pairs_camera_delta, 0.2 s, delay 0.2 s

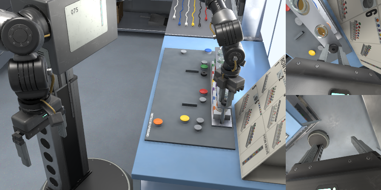R -239 125 857, 0 82 58, -54 49 -69, 110. L 314 22 1335, 0 82 58, 56 48 -68, 28. Base. Camera 915, 0 -82 -58

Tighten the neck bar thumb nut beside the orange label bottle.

R: position x=+0 y=+0 z=+0 | L: position x=+1 y=+0 z=+0 rotation rx=+0.1 ry=+42.6 rz=+30.1 grip=-9 | base forward=+0 left=+0 turn_left=+0.0
